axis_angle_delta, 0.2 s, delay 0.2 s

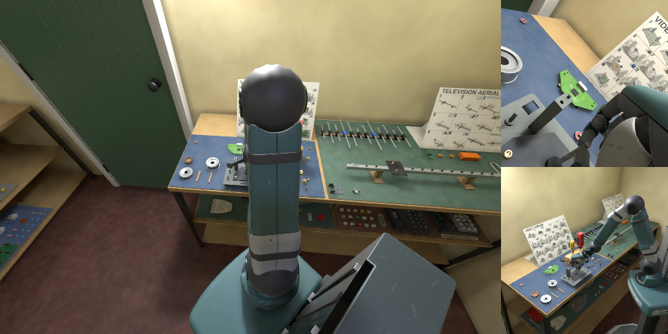R 440 -271 81, 6 -5 -100, 79 -60 8, 0, tips 18 37 106, 19 53 108, 7 45 63. Base. Head -43 49. Camera -3 120 735, 49 -45 -75, -68 -73 0

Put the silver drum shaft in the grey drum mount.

position: 0.0 0.0 -0.9; rotation: 0.10 0.88 -0.47 0.2; gripper: 0.0; thumb: 0.0 0.3 -0.2; index: 0.0 -0.4 -0.2; middle: 0.0 0.0 0.0
base: 0.0 0.0 0.0
